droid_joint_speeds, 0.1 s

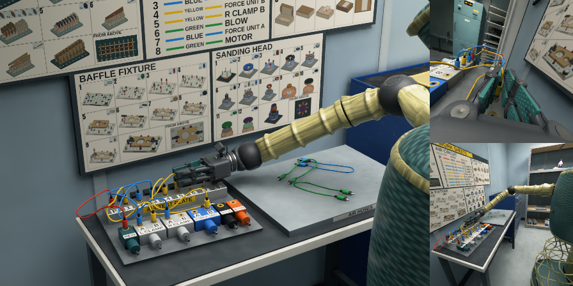R joints 93 32 57 75 41 -43 49, 931 -11 96, 24 97 -7, 97 -24 0, 13. Torso joints 534. Base. Camera -415 922 931, 72 -57 -41, -63 -78 -2

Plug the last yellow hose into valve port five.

[-0.04, 0.01, 0.00, -0.01, 0.00, -0.03, -0.03, 1.00, -0.001, 0.000, 0.000, 0.00]
